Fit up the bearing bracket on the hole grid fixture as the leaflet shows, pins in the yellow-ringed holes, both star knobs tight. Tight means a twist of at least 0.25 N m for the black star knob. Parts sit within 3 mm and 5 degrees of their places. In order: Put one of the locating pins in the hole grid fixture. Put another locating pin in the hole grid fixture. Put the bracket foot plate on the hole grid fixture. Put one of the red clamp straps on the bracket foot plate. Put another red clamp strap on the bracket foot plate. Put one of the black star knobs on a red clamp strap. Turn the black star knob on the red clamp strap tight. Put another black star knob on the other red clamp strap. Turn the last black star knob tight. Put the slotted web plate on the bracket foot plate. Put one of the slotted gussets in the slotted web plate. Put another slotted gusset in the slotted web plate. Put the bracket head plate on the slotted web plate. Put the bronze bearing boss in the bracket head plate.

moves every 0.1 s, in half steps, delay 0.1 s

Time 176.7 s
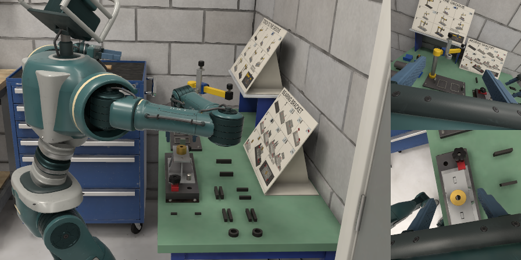C521 R494650609497587549600499508080e525601513 L427601703598513512513492401110e352656660

R482466469
R487482476
R494494489
hold
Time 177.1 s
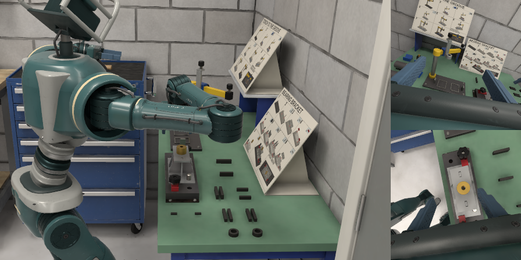C521 R490642603497587549600499508080e524597508 L427601703598513512513492401110e352656660

hold
R500500500
hold
hold
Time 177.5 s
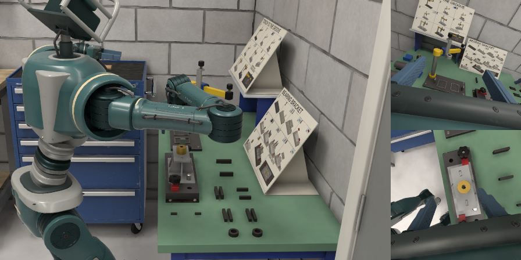C521 R490641603497587548600499508080e524597508 L427601703598513512513492401110e352656660

hold
hold
hold
hold
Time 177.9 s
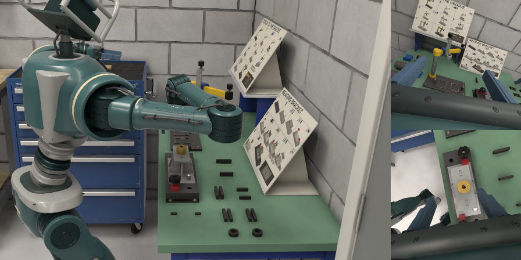C521 R490641603497587548600499508080e524597508 L427601703598513512513492401110e352656660

hold
hold
hold
hold
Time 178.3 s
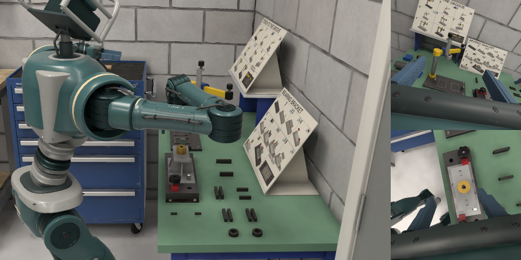C521 R490641603497587548600499508080e524597508 L427601703598513512513492401110e352656660

done
